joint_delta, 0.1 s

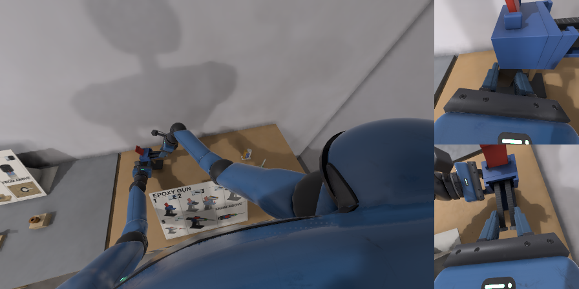R joints -18 35 53 30 -68 120, 648 79 149, 18 54 -82, 95 -31 0, 35. L joints 3 15 51 89 -12 69, 685 198 59, 90 -16 -41, -29 -92 -27, 34. Torso joints 811. Base. Camera 97 -28 905, 52 -22 -82, -39 -92 0

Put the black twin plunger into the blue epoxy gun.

R499502498500501500466 L500499501499500501467 B500500500
